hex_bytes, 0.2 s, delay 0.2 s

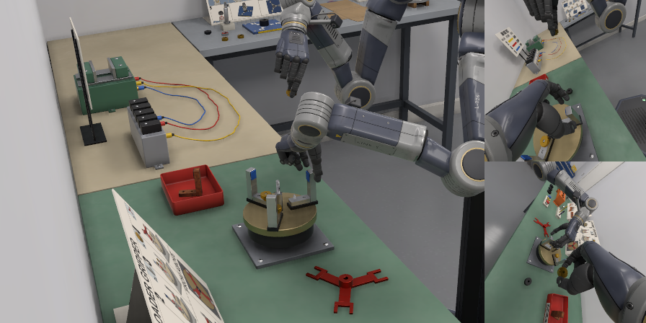R 75 550 1487, -25 96 -15, 6 -14 -99, 10, tips 15 29 124, 15 63 126, 7 45 62, -10 43 56, -22 42 51. L 95 664 1290, 16 97 17, 42 9 -90, 46, tips 15 -16 124, 24 -77 125, 6 -77 125, -10 -41 66, -22 -39 59. Base. Camera 1673, -3 44 90, 100 8 0

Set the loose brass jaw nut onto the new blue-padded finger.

7E09448868188626CBFFF80080080080080080080080080080080080080080080081F83D73280B7187D684F800800800800800800800800800800800800800800800800800800
